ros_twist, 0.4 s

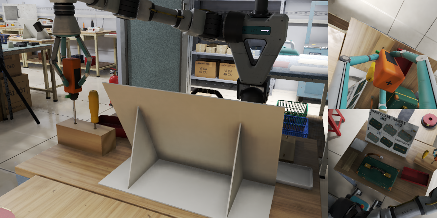R 687 -441 991, 0 0 -100, -100 2 0, 35, tips 0 -16 198, 25 14 199, -24 14 199. Camera 1371 243 1222, -84 -43 -32, -46 89 1

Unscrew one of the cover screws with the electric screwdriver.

twist: {linear: {x: -0.078, y: 0.034, z: 0.102}, angular: {x: 0.00, y: 0.00, z: 0.00}}
gripper: {position: 0.020}
thumb: {thumb_x: 0.000, thumb_y: 0.000, thumb_z: 0.000}
index: {index_x: 0.000, index_y: 0.003, index_z: 0.000}
middle: {middle_x: 0.000, middle_y: 0.000, middle_z: 0.000}
